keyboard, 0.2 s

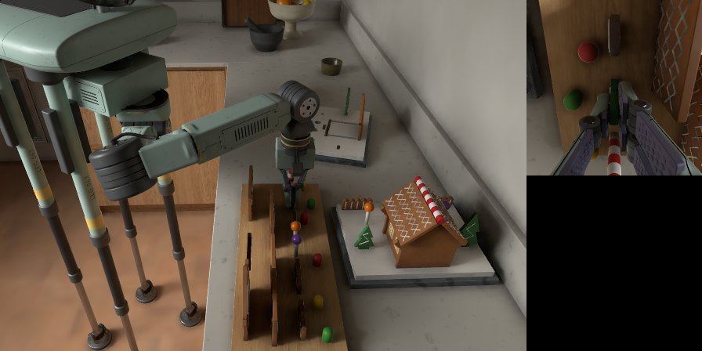R 69 625 781, 0 100 0, -100 0 0, 8. Base. Camera 682, 0 59 81, 100 0 0

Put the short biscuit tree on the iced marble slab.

> x3
